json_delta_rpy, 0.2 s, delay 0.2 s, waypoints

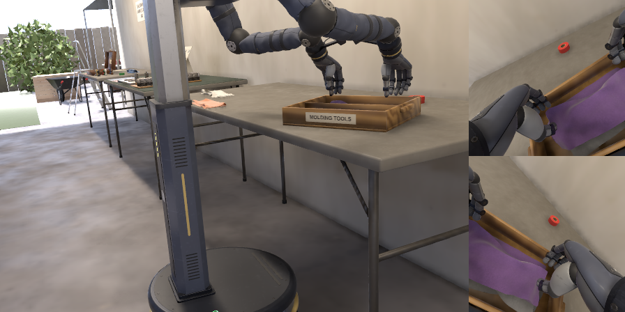R 567 -190 885, -5 6 -100, 85 52 -1, 34, tips 15 23 124, 21 72 125, 4 72 125, -12 71 121, -27 73 109. L 465 -22 886, 4 -6 -100, -86 -52 0, 34, tips 15 -23 124, 21 -71 125, 4 -73 125, -13 -71 122, -28 -73 109. Base. Camera -362 -1419 1086, 29 92 -25, 94 -32 -8

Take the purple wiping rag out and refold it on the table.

{"right": {"position": {"x": 3.1, "y": 1.8, "z": -28.2}, "rotation": {"roll": -0.1, "pitch": -0.7, "yaw": -0.3}, "grip": 0.30, "thumb": {"thumb_x": 0.0, "thumb_y": 5.0, "thumb_z": -1.0}, "index": {"index_x": 0.0, "index_y": -2.7, "index_z": 0.2}, "middle": {"middle_x": 0.0, "middle_y": -1.0, "middle_z": 0.0}, "ring": {"ring_x": 0.0, "ring_y": -0.1, "ring_z": 0.0}, "little": {"little_x": 0.0, "little_y": -0.7, "little_z": 0.0}}, "left": {"position": {"x": 4.4, "y": 2.4, "z": -28.1}, "rotation": {"roll": 0.2, "pitch": -0.4, "yaw": 0.0}, "grip": 0.30, "thumb": {"thumb_x": 0.0, "thumb_y": -6.0, "thumb_z": -1.0}, "index": {"index_x": 0.0, "index_y": 3.0, "index_z": 0.0}, "middle": {"middle_x": 0.0, "middle_y": 2.0, "middle_z": 0.0}, "ring": {"ring_x": 0.0, "ring_y": 0.4, "ring_z": 0.0}, "little": {"little_x": 0.0, "little_y": 0.9, "little_z": 0.0}}, "base": {"forward": 0.0, "left": 0.0, "turn_left": -0.1}}
